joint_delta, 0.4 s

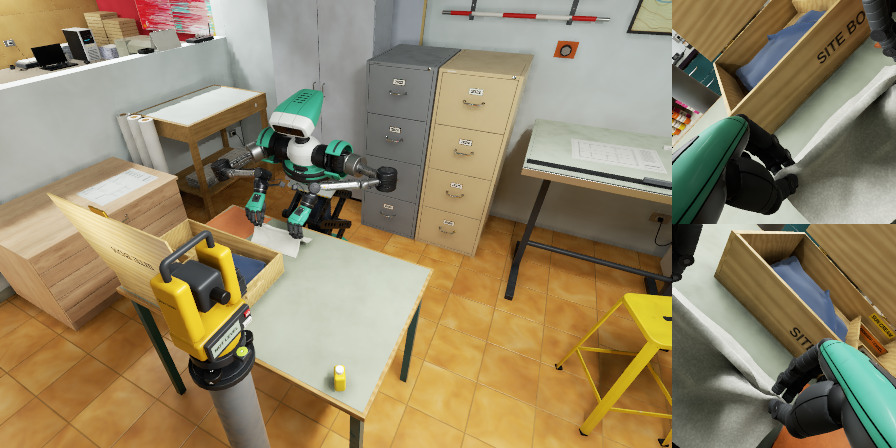R joints 92 27 -73 115 45 -91 68, 521 21 881, 5 1 -100, 98 20 5, 4, tips 17 38 124, 21 57 126, 4 56 126, -13 50 122, -28 51 109. L joints 115 75 -96 128 66 -62 47, 521 215 881, 6 -1 -100, -98 21 -6, 0, tips 17 -40 123, 21 -56 126, 4 -54 125, -13 -49 122, -28 -51 109. Torso joints 141. Base. Camera 1559 975 1862, -71 -38 -59, -47 88 -1

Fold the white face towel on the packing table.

R550462538364550524402496t500518493i499487495m500493497r500500500l500499500 L544409518362576480439499t500486494i499512496m500505498r500501500l500500500 B500500500
